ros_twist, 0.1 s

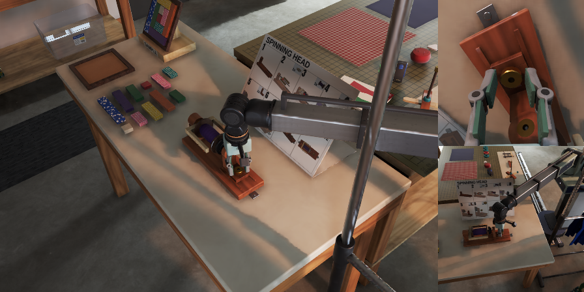R 735 519 59, 0 0 -100, 37 93 0, 37. Camera 8 1016 1011, 62 -37 -70, -57 -82 -7

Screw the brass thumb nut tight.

twist: {linear: {x: 0.000, y: 0.000, z: 0.000}, angular: {x: 0.00, y: 0.00, z: -2.04}}
gripper: {position: 0.014}
